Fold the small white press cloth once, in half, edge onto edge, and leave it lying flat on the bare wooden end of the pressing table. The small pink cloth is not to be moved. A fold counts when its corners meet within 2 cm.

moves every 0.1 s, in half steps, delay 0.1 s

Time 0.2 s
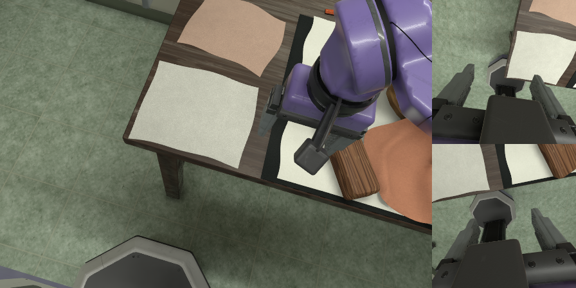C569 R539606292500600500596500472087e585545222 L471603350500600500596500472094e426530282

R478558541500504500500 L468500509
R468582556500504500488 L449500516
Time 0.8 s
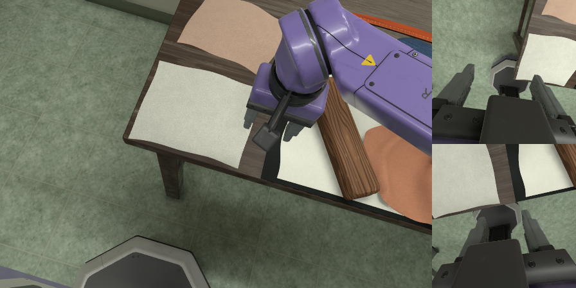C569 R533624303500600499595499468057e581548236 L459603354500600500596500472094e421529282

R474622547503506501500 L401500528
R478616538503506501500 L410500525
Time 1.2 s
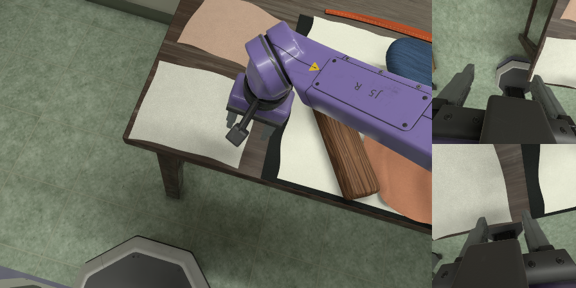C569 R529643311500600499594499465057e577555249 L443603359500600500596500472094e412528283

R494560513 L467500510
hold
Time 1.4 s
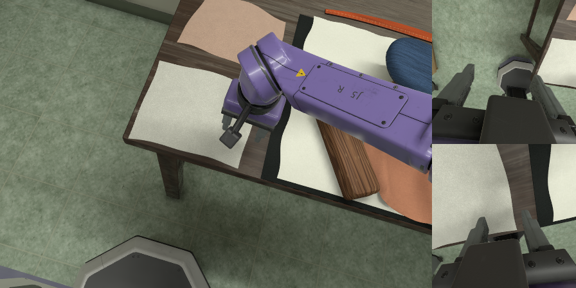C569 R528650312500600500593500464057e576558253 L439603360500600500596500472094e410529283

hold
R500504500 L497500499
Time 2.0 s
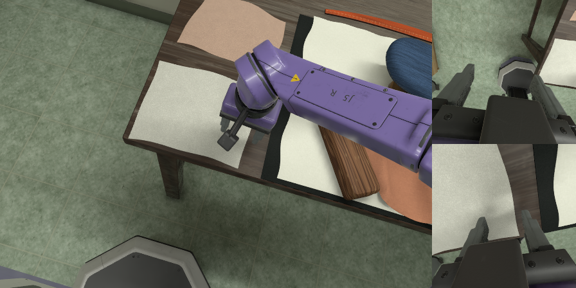C569 R527653313500600500593500464057e576560255 L438603360500600500596500472094e409529284

R500510500
R499514498
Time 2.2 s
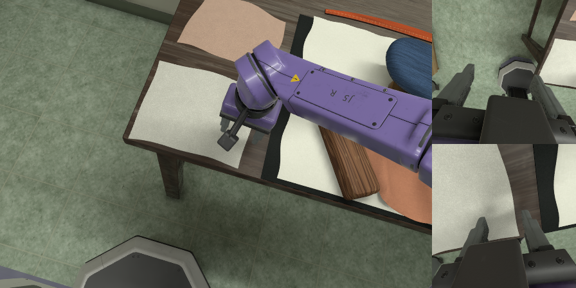C569 R527653313500600500593500464057e576561255 L438603360500600500596500472094e409529284

R499514498
R499514498
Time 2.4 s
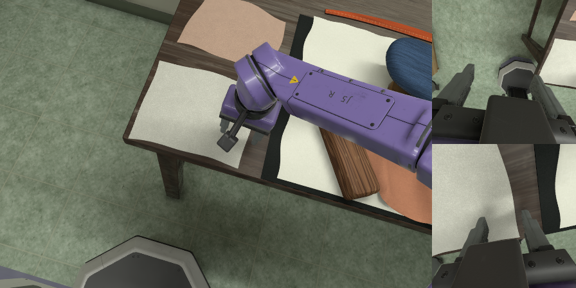C569 R527654313500600500593500464057e575561255 L438603360500600500596500472094e409529284

R500514500
R500516500
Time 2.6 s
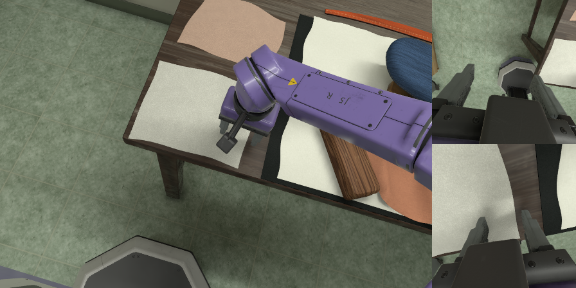C569 R527656313500600500593500464057e575562256 L438603360500600500596500472094e409529284

R500516500
R500516500
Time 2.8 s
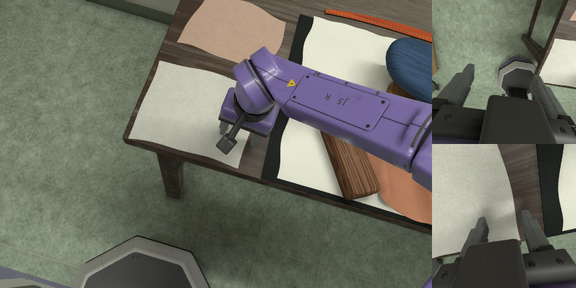C569 R527657313500600500593500464057e575562256 L438603360500600500596500472094e409529284

R500514500
R500514500
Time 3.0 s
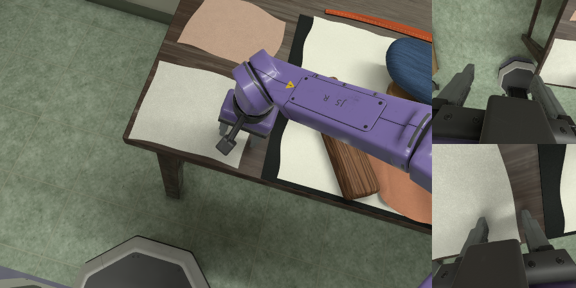C569 R527658313500600500593500464057e575563256 L438603360500600500596500472094e409529284

R499514498
R499516498
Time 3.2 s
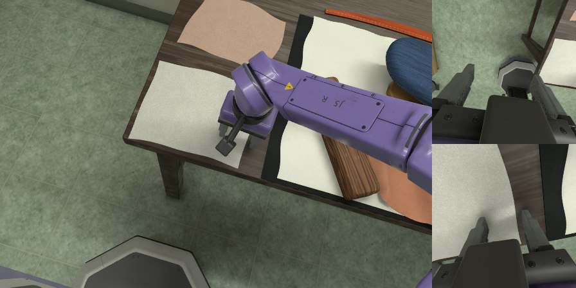C569 R527659313500600500593500464057e575563257 L438603360500600500596500472094e409529284

R500516500
R500516500
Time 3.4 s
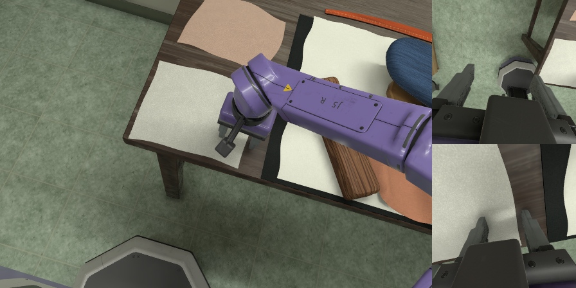C569 R527661313500600500593500464057e575564257 L438603360500600500596500472094e409529284

R500500500
hold
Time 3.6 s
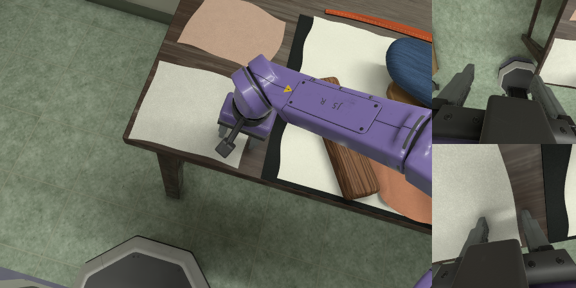C569 R527661313500600501593501464057e575564257 L438602360500600500596500472094e409529284

hold
hold
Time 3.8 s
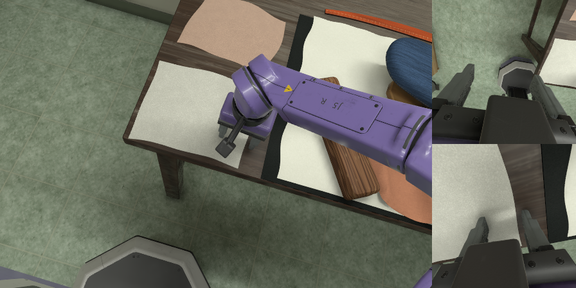C569 R527661313500600500593501464057e575564257 L438603360500600500596500472094e409529284

hold
hold
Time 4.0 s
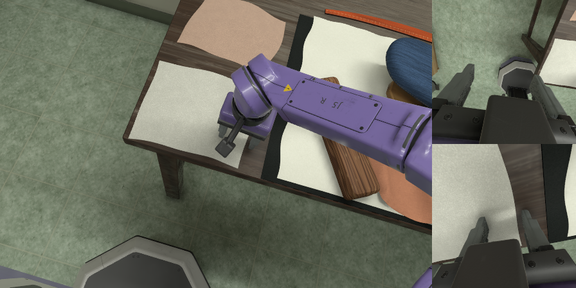C569 R527661313500600500593500464057e575564257 L438603360500600500596500472094e409529284

R500502500
R500504500500500500489
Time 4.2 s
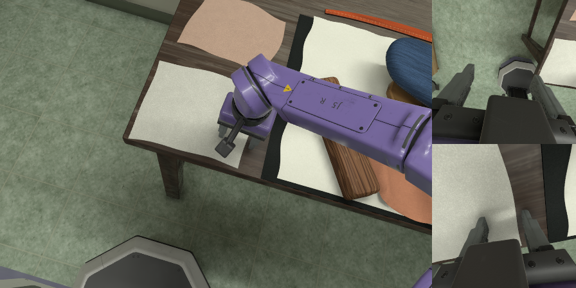C569 R527661313500600500593500464057e575564257 L438603360500600500596500472094e409529284

hold
R502506499500500500479
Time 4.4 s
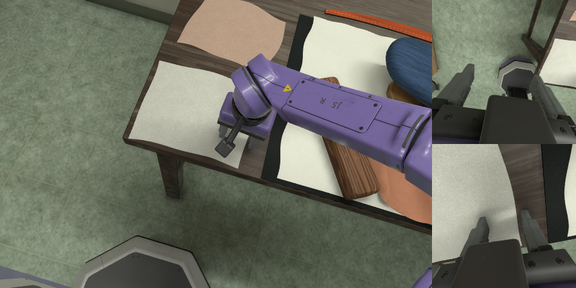C569 R527661313500600500593500464046e575564257 L438603360500600500596500472094e409529284

R503506498
R506506499497500499490
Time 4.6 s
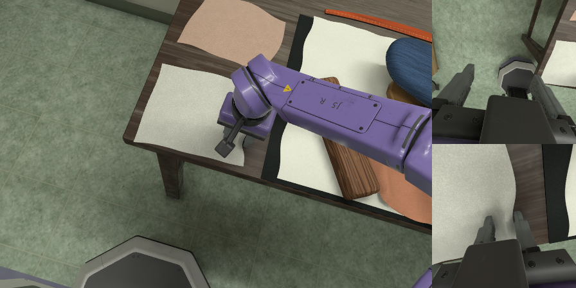C569 R527661313500600501593501464034e575564257 L437603360500600500596500472094e409529284

hold
R506506499499500498490
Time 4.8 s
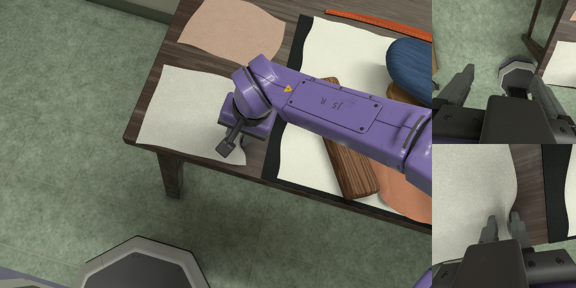C569 R527661313499600500593501464024e575564257 L437603360500600500596500472094e409529284

R505506497499500498490
R507506496500500500493
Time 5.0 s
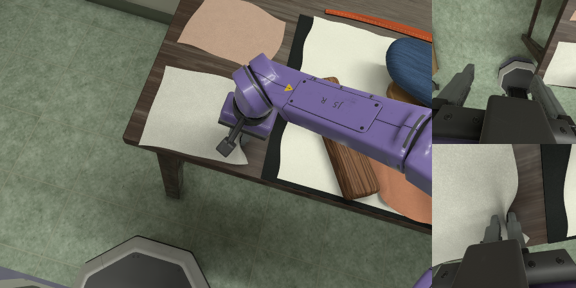C569 R527661313500600500593500464015e575564257 L437603360500600500596500472094e409529284

R507506496500500500493
R507506496500500500495
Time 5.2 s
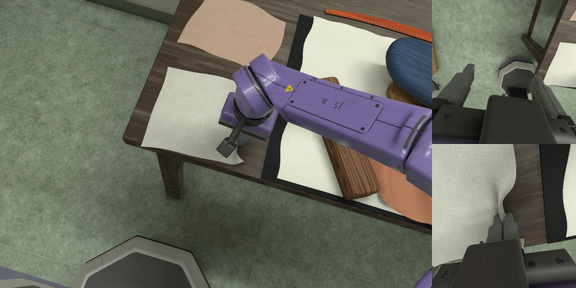C569 R528661313500600500593500464006e576564257 L437603360500600500596500472094e409529284

hold
hold
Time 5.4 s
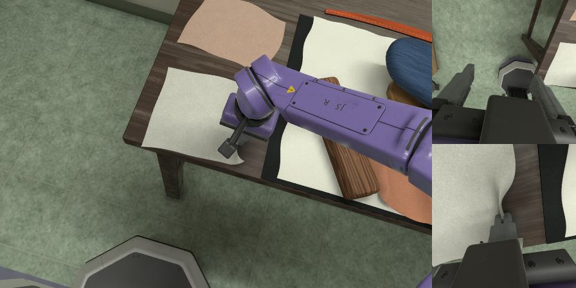C569 R528661312499600500593501464002e576564256 L438603360500600500596500472094e409529284

hold
hold
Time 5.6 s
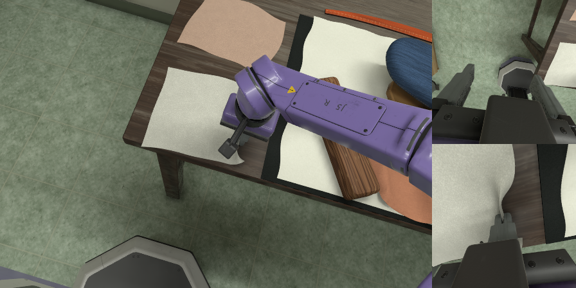C569 R528661312499600500593501464002e576564256 L437603360500600500596500472094e409529284

hold
Re507516500
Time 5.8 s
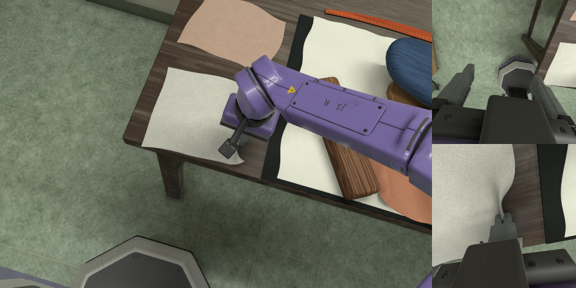C569 R528661312499600500593501464002e576564256 L437603360500600500596500472094e409529284

Re521542497
Re533564492
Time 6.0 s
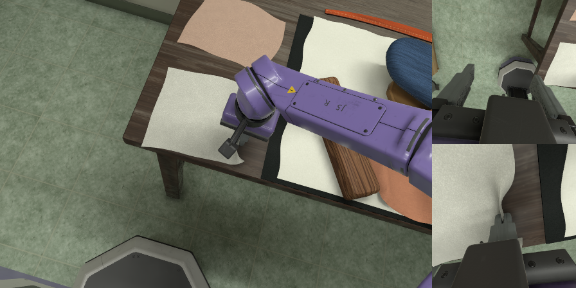C569 R528661312500600500593501464002e576565256 L437603360500600500596500472094e409529284

Re539578487
Re536588486
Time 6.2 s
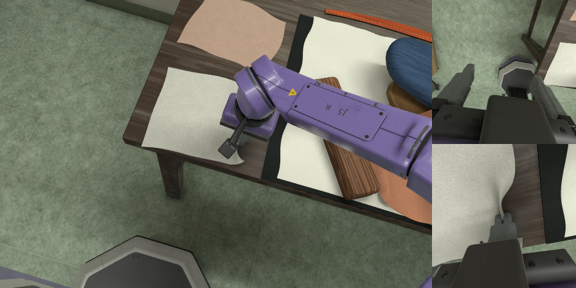C569 R528661312500600500593500464002e579569256 L438603360500600500596500472094e409529284

Re528588488
R502504499499502498500e524584486
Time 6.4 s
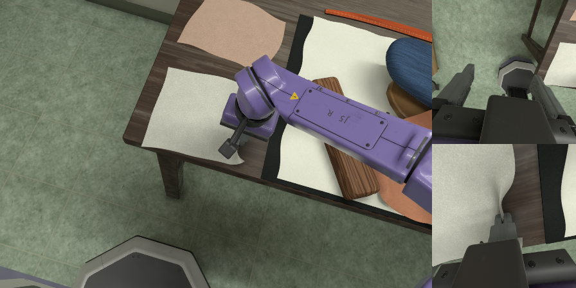C569 R528661312499600500593501465002e582575255 L438603360500600500596500472094e409529284

R502498499498502497500e514564492
R502488499499500494500
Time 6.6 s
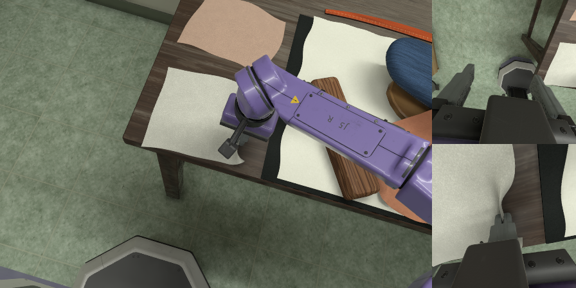C569 R528661312500600500593500464002e584585253 L438603360500600500596500472094e409529284

R497472499497498488500
R491458501496496481500
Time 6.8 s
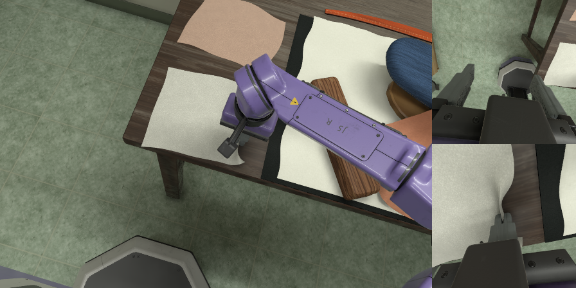C569 R528660312501600500593499464002e585586253 L438603360500600500596500472094e409529284

R479448500493496476500
R470444504491496473500
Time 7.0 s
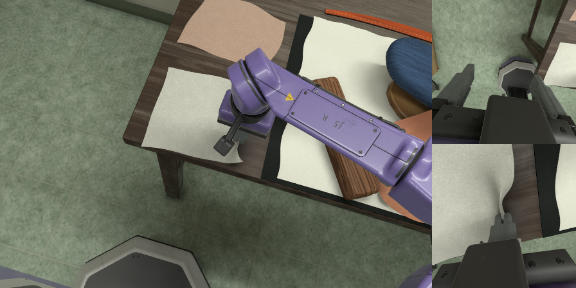C569 R528656312506600499594494465002e583584255 L438603360500600500596500472094e409529284

R457444509492496470500
R446448511491494468500
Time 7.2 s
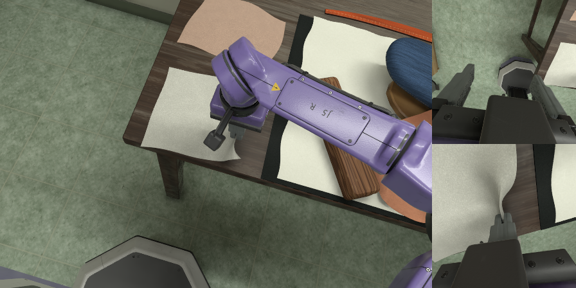C569 R525652312514599496593486467002e580580258 L438603360500600500596500472094e409529284

R434456513490490467500
R426464516490484467500
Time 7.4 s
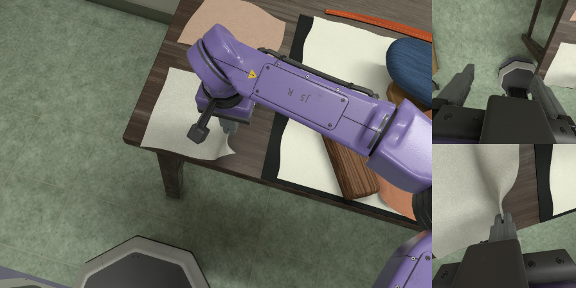C569 R519647314525597494592474469002e569574266 L438603360500600500596500472094e409529284

R430478515492478470500
R439490515495476475500
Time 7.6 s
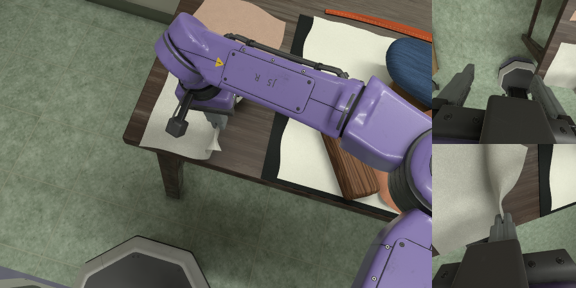C569 R515645315532594492591467473002e564572268 L438603360500600500596500472094e409529284

R452498512498476480500
R456502512497478483500
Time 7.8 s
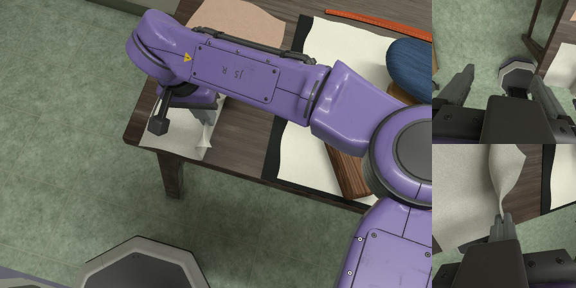C569 R510644316539592493590461480002e556570272 L437603360500600500596500472094e409529284

R453508514498474480500
R444516519498468476500
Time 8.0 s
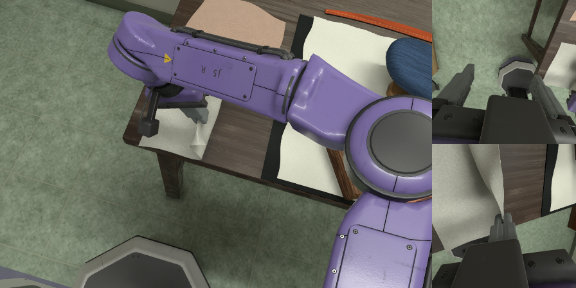C569 R507644317543590495589456486002e550569274 L438603360500600500596500472094e409529284

R440526521497462471500
R443534522497462471500
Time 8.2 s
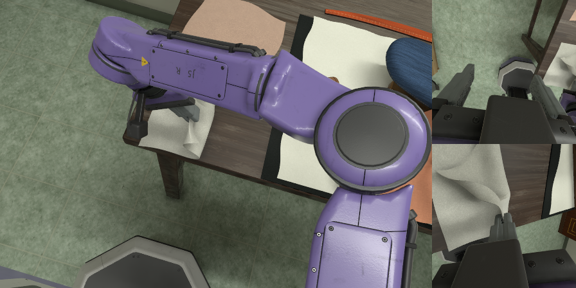C569 R501646319552586500586448497002e538569276 L438603360500600500596500472094e409529284

R453540518498474473500
R462542515499490475500
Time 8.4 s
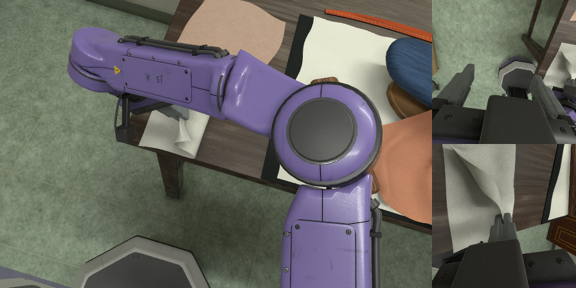C569 R497649320557582503582443504002e534569277 L437603360500600500596500472094e409529284

R473538513500506479500
R481534511500516484500e433552504
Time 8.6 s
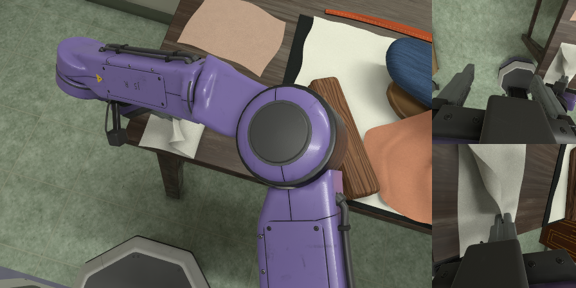C569 R494653321563577504577436505002e522573278 L438603360500600500596500472094e409529284

R488524507500516488500e457544502
hold
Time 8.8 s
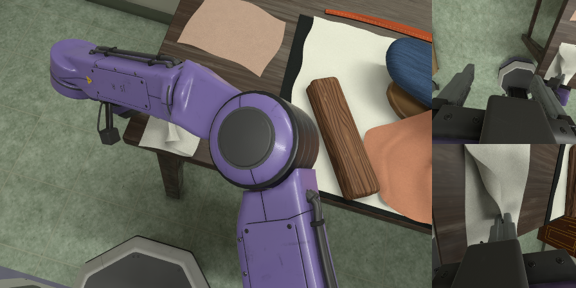C569 R493655322566575501575434502002e520575278 L437603360500600500596500472094e409529284

hold
hold
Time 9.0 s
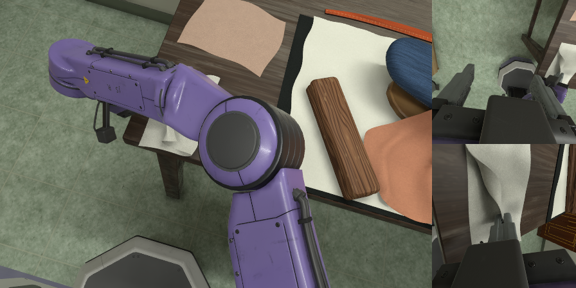C569 R493656322567574499574433500002e517578278 L438603360500600500596500472094e409529284

hold
hold
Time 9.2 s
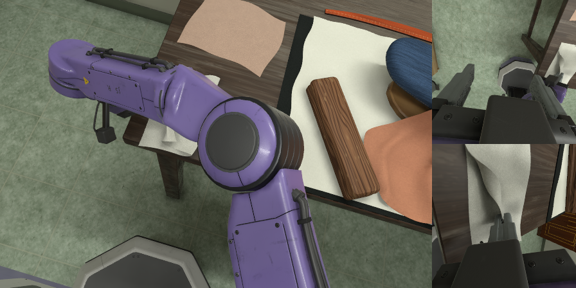C569 R493656322567574500574433500002e517579278 L438603360500600500596500472094e409529284

R504494495500500504520
R509488492500502512538
